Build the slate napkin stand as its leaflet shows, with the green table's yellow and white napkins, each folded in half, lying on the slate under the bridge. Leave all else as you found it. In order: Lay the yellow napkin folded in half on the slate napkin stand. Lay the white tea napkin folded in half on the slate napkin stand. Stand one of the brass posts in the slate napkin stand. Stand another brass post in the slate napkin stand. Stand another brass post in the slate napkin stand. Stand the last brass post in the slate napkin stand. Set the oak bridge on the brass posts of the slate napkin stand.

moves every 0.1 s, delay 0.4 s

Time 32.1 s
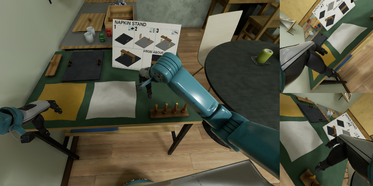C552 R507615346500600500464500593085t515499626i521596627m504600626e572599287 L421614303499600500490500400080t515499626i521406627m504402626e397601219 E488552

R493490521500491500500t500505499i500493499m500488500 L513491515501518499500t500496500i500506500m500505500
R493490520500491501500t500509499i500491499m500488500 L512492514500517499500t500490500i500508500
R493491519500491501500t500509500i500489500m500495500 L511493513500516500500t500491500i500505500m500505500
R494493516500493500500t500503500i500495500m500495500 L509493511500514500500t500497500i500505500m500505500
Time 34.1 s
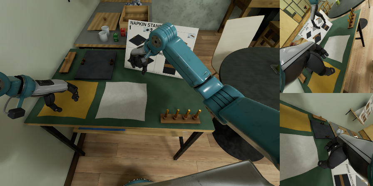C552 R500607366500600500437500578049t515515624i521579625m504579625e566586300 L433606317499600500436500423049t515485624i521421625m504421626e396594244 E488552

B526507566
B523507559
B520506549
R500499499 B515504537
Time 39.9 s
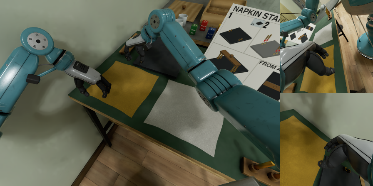C552 R495600373500600499417501556049t515515624i521579625m504579625e555573307 L461599324500600500400500506049t515485624i521421625m504421626e408576270 E488552

R503513502 L504514505
L502510502
hold
R501500500
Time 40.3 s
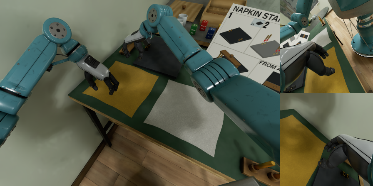C552 R494600379500600500414501550049t515515624i521579625m504579625e550566309 L467599329500600499404500528049t515485624i521421625m504421626e417570278 E488552

L499500500
hold
hold
R500509500 L500509500
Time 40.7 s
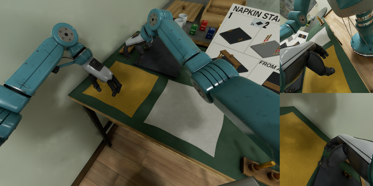C552 R494603379500600500413500550049t515515624i521579625m504579625e550567308 L468603330500600499404500530049t515485624i521421625m504421626e418570278 E488552

R500518500 L500518500
R500525500500500501500 L500524500500501500500
R500525500 L500524501
R500521500 L501521500
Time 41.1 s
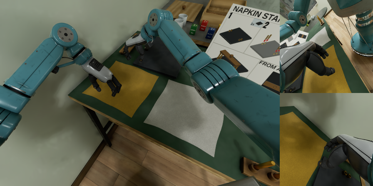C552 R495603379500600500413500550049t515515624i521579625m504579625e550567309 L468603330500600500404500529049t515485624i521421625m504421626e418570278 E488552

R500514500 L500515500
R500510500 L500510500
R500508500 L500508500
R500505500
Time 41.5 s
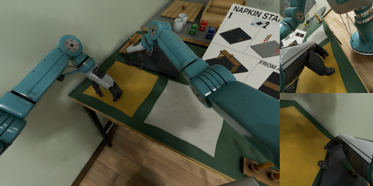C552 R495613379499600500413500550049t515515624i521579625m504579625e550571307 L468613330500600500405501530049t515485624i521421625m504421626e419573277 E488552

hold
hold
Rt500506500i500495500m500496500 Lt500494500i500505500m500505500
R500504500 L500504501
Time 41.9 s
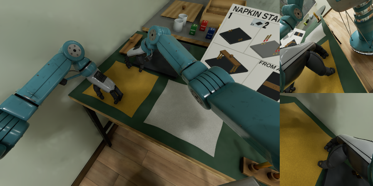C552 R495617380499600500413499550049t515515624i521579625m504579625e549572307 L468617330500600500405500530049t515486624i521422625m504421625e420575277 E488552

Rt500511500i500490500m500490500 Lt500489500i500510500m500510500
Rt500501500i500488500m500489500 Lt500499500i500512500m500512500
Ri500492500m500492500 L499504500500500500500m500512500
Rt501509499i500498500m500500499 Lt500492499i500503499m500502499
Rt501518497i500495498m500500499 Lt501483497i500504498m500504498
Rt501523496i500492497m500498499 Lt501478496i500507498m500506498
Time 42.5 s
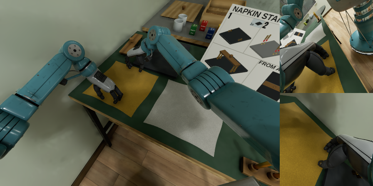C552 R495617380500600500413500550043t515516624i521573625m504574625e549572307 L468617331500600500405500530044t515484625i521426625m504424626e420575277 E488552

Ri500492497m500496499
Rt501514497i500495499m500496499 Lt502485497i500505499m500504499
Rt501507499i500496500m500496500 Lt501492498i499505499m500504499
R501500500m500495500 L499500500t500495499m500504500
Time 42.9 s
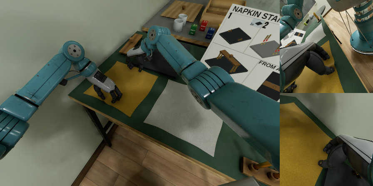C552 R495617380500600500413499550034t515519624i521567625m504569624e549572307 L468617331501600501405500530032t515480624i521435624m504430625e420575277 E488552

R501499500t500504500i500496500m500495500 L499499501i500505499m500504500
Rt500504499i500496499m500495499 Lt500497500i500504499m500504500
Rt500505499i499495499m500495499 L500499500t500496499i500504499
R500499500t500505499 L500499500i500504499m500503499
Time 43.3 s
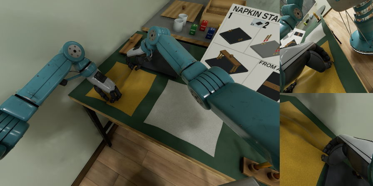C552 R494617380499600500413499550009t516538621i521558623m504565624e549572307 L469617330501600500405501530007t516461621i521442623m504436624e420576277 E488552

Ri500495499m500497500 Lt500496499i500504499m500503500
Rt500506498i500494498m500497500
Rt500507498i500493498 Lt501496499i500504499m500502500
Rm500497500 Lt501495499i500505499m500502500
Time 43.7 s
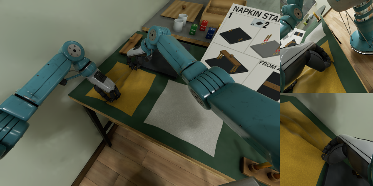C552 R495617379499600500413500550002t516541621i521555623m504559623e549572306 L468617330500600500405500530000t516458620i521446622m504441623e420575276 E488552

Li499506499
Rt501509497i500492497m500497499 Lt501495499m500502500
Rm500497499 Lt501494498i499507498m500502500
Lt501493498m500502500
Li500507497m500502499
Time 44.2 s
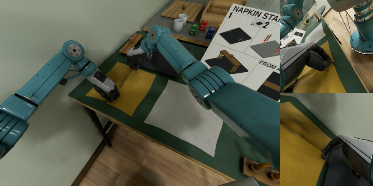C552 R495617380499600500413500550000t516541622i521555624m504556624e549572306 L468617330500600500405500530000t516456620i521447623m504445623e420575277 E488552

R500496500i499491497m500498499 L500496500t502492497i500508497m500502499
R500488500 L500488500
R500480500 L500480500t502492497
R500474499t500510497m500498500 L500474499
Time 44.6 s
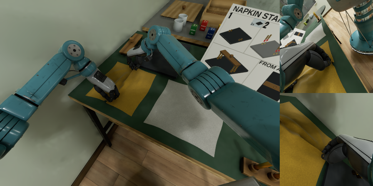C552 R495617380499600500413499550000t517541622i522555624m504555624e549572306 L468617330500600500405500530000t515456621i520448624m504447623e420575277 E488552

R500470500 L500471499m500502500
R500506500t500511496 L500506500t500504503i500501501m500500502
R500520500i499490497m501497499 Lt500503503i500502501m500501502
Rt500511496 Lm500502502
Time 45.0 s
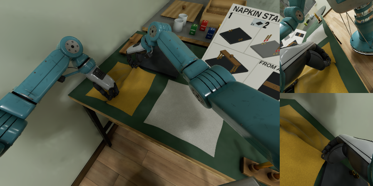C552 R495612379499600500413499550000t517541622i522554624m504554623e550571307 L468612330501600500405500530000t515456621i521448624m504448623e419574277 E488552

Li500501499m500499500
Ri498490496 Lt501493498i499506498m500502499
Rt501512496 Lt502486495i499510496m500504498
Rm500497499 L500501501t503483493i499512495m500506497
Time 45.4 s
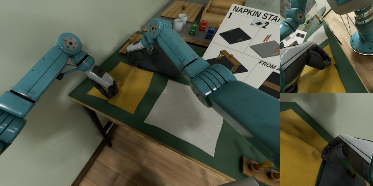C552 R495611379500600500414500550000t516541623i522554625m504553624e550571307 L468611330500600500405500530000t514459624i521448626m504448625e419574277 E488552

Li499512495m500505498
Ri499489496 Lt503485494
hold
hold
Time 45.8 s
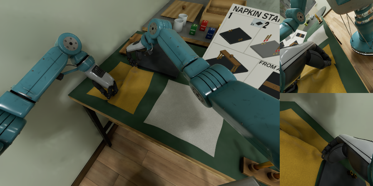C552 R495611379499600500413499550000t515541623i521554625m505552624e550570307 L468611330500600500405500530000t514458624i521449625m504449625e419573277 E488552

Rt502513495m500497499
Ri500488495
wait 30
Lt502492497i499506497m500500499
Lt502501499i500498499m500495500
Lt501507501i500493500m500493501
Lm500494501
hold
Lt500504500i500496500m500496500
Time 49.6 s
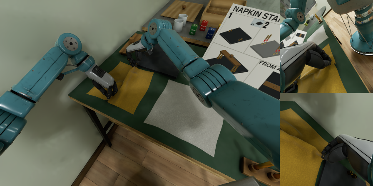C552 R495611379499600500413500550000t515541623i521553625m504552624e550570307 L468611330500600500405500530000t514457623i521450625m504450624e419573277 E488552

L501501501t500507500i500494500m500494500
Lt500503500i500497500m500497500
L501501502t500507500i500493500m500493500
L501501502t500503500i500497500m500497500
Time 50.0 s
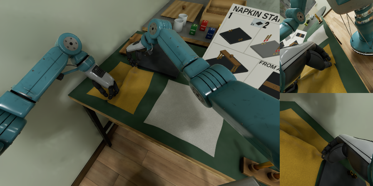C552 R495611379499600500413500550000t515541623i521553625m504552624e550570307 L468611330500600500405500530004t515463624i521443625m504443625e419573277 E488552

L501502501t500508500i500492500m500492500
Lt501503500i500498500m500498500
L500501501t501508500i500493500m500493500
Lt500510500i500490500m500490500
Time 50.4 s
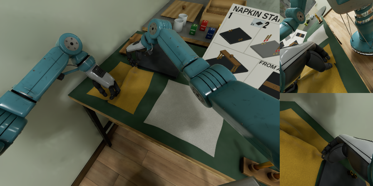C552 R495611379499600500413500550000t515541623i521553625m504552624e550570307 L469611331500600500405500530015t515468624i521438625m504438625e420573278 E488552

hold
Lt500506500
hold
hold
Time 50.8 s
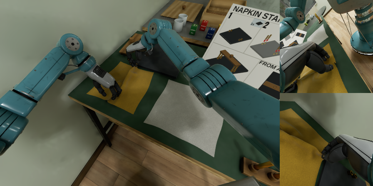C552 R495611379499600500413500550000t515541623i521553625m504552624e550570307 L469612331500600500405500530027t515474624i521432625m504432625e420573278 E488552

hold
hold
hold
L500506500
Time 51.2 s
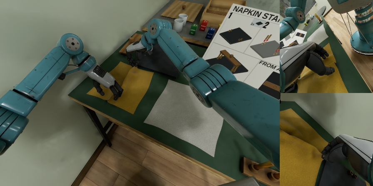C552 R495611379499600500413500550000t515541623i521553625m504552624e550570307 L469612331500600500405500530046t515483624i521423625m504423625e421573278 E488552

L500512500
L500512500
L500509500
L501508500
L500507500
L500504500
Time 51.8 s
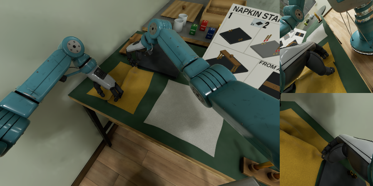C552 R495611379499600500413500550000t515541623i521553625m504552624e550570307 L469615331500600500405500530046t515483624i521423625m504423625e421574278 E488552

hold
hold
Lt500496500i500503500m500503500
Lt500495500i500504500m500504500
Lt500491500i500508500m500508500
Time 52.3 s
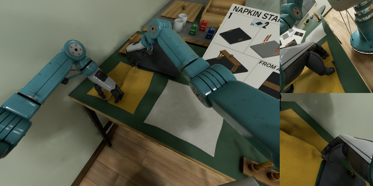C552 R495611379499600500413499550000t515541623i521553625m504552624e550570307 L469617332501600500405500530046t515484624i521423625m504423625e421575277 E488552

Lt500488500i500511500m500512500
Lt500488500i500512500
L499505500t500489500i500499500m500505500
Lt500495499m500502500
Li499500499
Lt501493498i499510499m500502499
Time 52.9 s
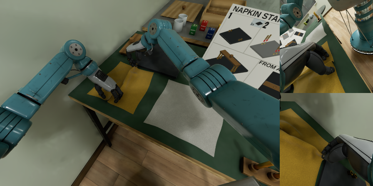C552 R495611379499600500413499550000t515541623i521553625m504552624e550571307 L469617332501600500405500530037t515481625i522427626m504431625e421575277 E488552

Lt501487497i499514498m501504499
Lt502483495i499516497m501505498
L498503501
L497501501t501493498i500511497m500503499
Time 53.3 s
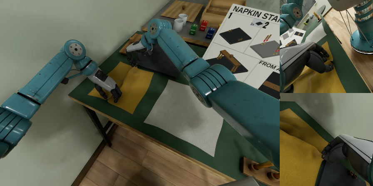C552 R495611379499600500413499550000t515541623i521553625m504552624e550571307 L469617332501600501405500530027t515474624i522427625m504436625e422575278 E488552

L498500500
Lt500498500i500504499m500502500
Lt500497500m500502500
Lt500496499i500504499m500503500
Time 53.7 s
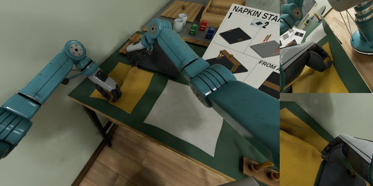C552 R495611379499600500413499550000t515541623i521553625m504552624e550571307 L470617331501600500405501530004t517459620i521438624m505441623e422575277 E488552

Lt500495499i500505499
Lt500494498i500506499m500503499
Lm500503499
Lt500493498i499507498m500504499
hold
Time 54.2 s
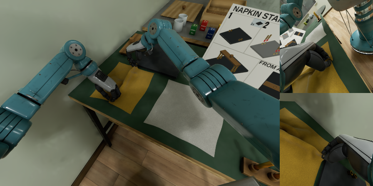C552 R495611379499600500413499550000t515541623i521553625m504552624e550570307 L469617331500600500405500530000t517458621i521443623m505444624e421575277 E488552

hold
Lt500492497m500503499
Li500508497
L500500500
R500494500 L500493500
R500487500 L499484500
R500481500 L500475500
R500478500 L500471500e494485505
R500477500 L500469500e491480506
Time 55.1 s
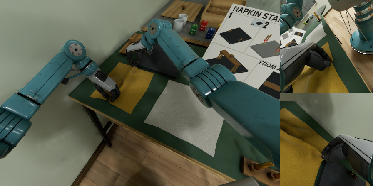C552 R495611379499600500413500550000t515541623i521553625m504552624e550570307 L469617331500600500405500530000t517458622i521443624m504446624e421575277 E488552

R500476500 L500470500t500491497e494482506
R500476500 L500470500e496483506
R500477500 L501470500m500503499e495480506
R500480500 L500475500e495482505
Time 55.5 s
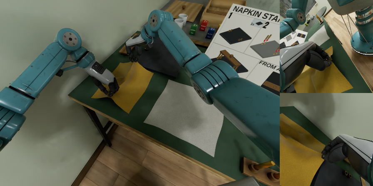C552 R495602379499600500413499550000t515541623i521553625m504552624e550568308 L469606331500600500405500530000t517458622i521443624m504446624e420571279 E488552

R500485500 L500481500
R500491500 L500489500i500509497
R500497500
hold
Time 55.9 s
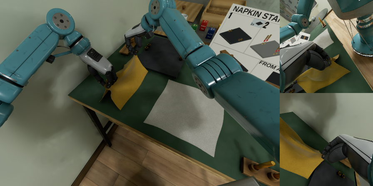C552 R495592379499600500413499550000t515541623i521553625m504552624e550564310 L469593331500600500405500530000t517458622i521443624m504447624e417563281 E488552

Lt500490496m500503499
hold
hold
R505491499501500500500 L506491499
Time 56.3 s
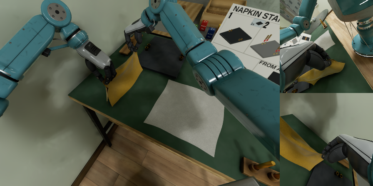C552 R495589379499600500413499550000t515541623i521553625m504552624e550562310 L469589331500600500405500530000t517458622i521443624m504447624e416560282 E488552

R512481499502500500500 L514481498e503488503
R519471498504500499500 L522471497502500500500e504480506
R522465498505500499500 L526465496e508478507
R523462498505500499500 L528462495502500499500
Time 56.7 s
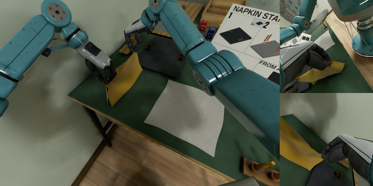C552 R495589379499600500413500550000t515541623i521553625m504552624e550562310 L469589331500600500405500530000t517458622i521443624m504447624e416560282 E488552

R524461498504500499500 L529461495
R524462498504501499500 L528461495502499499500
R522464498504501499500 L526464496
R517471498503500499500 L521472497501500500500
